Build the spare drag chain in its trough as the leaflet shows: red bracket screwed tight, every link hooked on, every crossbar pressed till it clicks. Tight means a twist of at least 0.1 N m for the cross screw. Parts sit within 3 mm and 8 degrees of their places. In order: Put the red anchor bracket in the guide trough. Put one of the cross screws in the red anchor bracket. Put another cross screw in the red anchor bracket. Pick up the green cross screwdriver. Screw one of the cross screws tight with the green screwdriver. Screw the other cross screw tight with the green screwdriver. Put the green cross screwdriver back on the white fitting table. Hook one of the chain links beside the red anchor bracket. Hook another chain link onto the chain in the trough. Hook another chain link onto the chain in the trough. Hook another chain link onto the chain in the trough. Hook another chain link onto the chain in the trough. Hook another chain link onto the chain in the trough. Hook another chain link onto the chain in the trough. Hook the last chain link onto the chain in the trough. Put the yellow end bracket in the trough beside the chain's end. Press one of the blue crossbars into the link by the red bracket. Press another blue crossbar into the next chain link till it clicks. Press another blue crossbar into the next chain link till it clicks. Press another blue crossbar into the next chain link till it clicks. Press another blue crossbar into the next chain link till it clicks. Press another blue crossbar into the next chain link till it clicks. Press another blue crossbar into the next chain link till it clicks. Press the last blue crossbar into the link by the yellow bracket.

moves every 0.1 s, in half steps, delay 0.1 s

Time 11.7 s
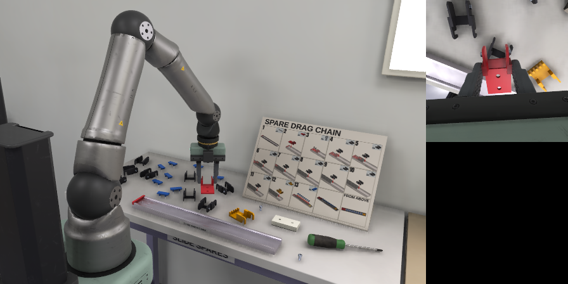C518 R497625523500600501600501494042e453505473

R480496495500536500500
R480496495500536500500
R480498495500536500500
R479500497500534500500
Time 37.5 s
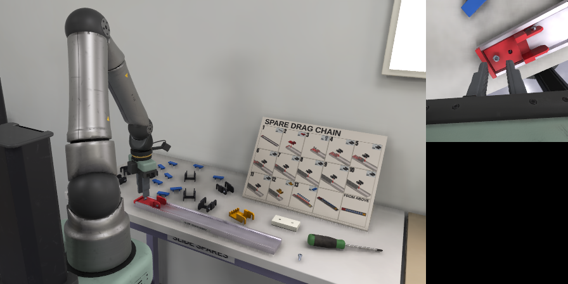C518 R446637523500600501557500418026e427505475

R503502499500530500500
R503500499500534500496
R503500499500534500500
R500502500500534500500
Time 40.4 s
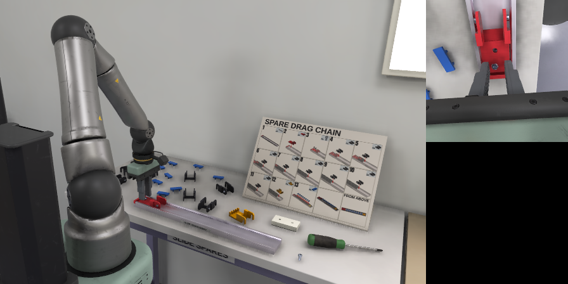C518 R446640523501600500450500414022e416509479

R502508501
R502506501
R500504500
R500504500
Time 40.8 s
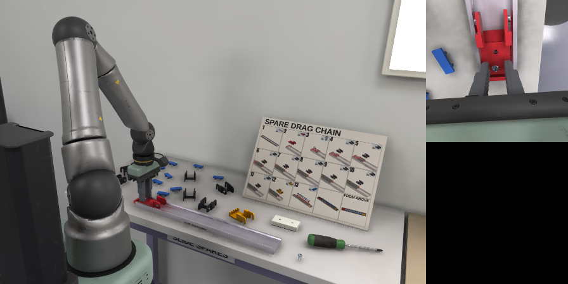C518 R446642523501600500450500413022e417510480

hold
hold
R500500500
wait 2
R500500500500500500497
R500500500500500500496
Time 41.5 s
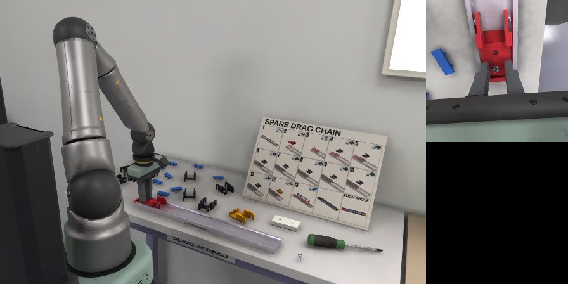C518 R447642523501600500450500414018e417510480

hold
R500500500500500500497
hold
R500500500500500500497
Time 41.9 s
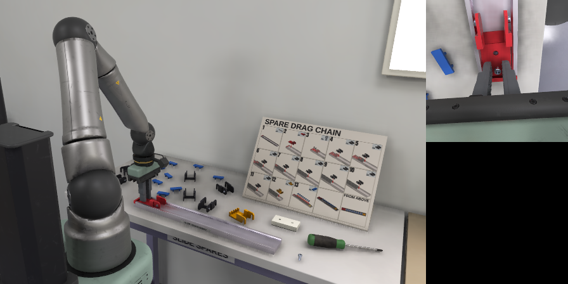C518 R447642523501600500450500414015e417510480

hold
R500500500500500500497
hold
hold
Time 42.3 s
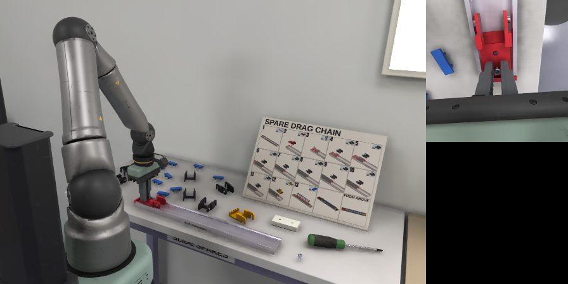C518 R447642523501600500450500413010e417510480

hold
hold
R502500501500500500510
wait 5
R500490500
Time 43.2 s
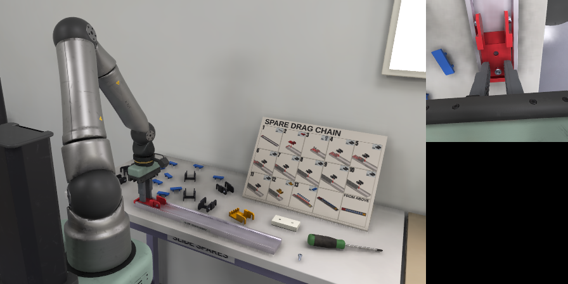C518 R447642524501600500450500414020e417510480

R503476499
R513458493
R527446485
R549446475
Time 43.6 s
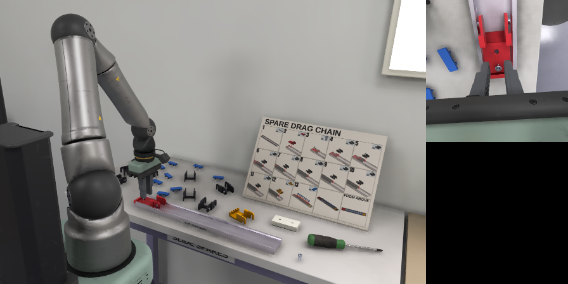C518 R449635523501600500450500414020e419506473

R566454464
R580468460500500500500
R584480460e533490486
R584492460
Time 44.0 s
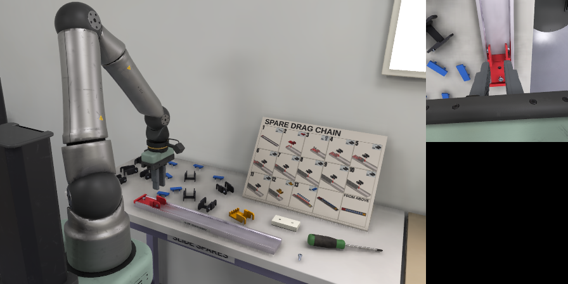C518 R467626514500600500450501414020e427501466

R582500461
R582504464
R580504465
R582502461
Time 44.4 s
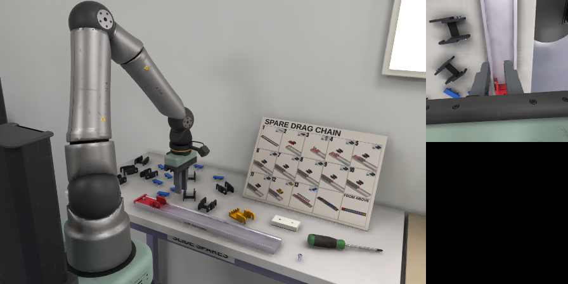C518 R485626505500600500450500413020e435502469

R585500459500500500504
R583504455
R579508450498500499497
R579508446
